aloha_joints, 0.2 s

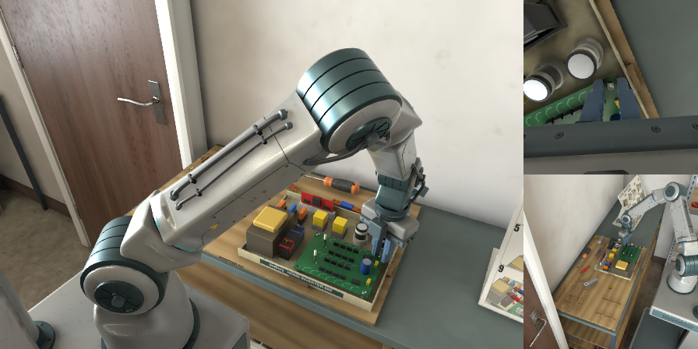R joints 56 46 36 105 -39 42 -161, 499 -252 43, 0 0 -100, -31 -95 0, 16. Torso joints 555. Base. Camera -158 -390 702, 67 47 -57, 56 -83 -2
[0.982, 0.807, 0.623, 1.824, -0.674, 0.739, -2.814, 0.14, 0.555, 0.000, 0.000, 0.000]

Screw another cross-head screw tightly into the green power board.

[0.982, 0.806, 0.623, 1.825, -0.674, 0.738, -2.813, 0.00, 0.555, 0.000, 0.000, 0.000]
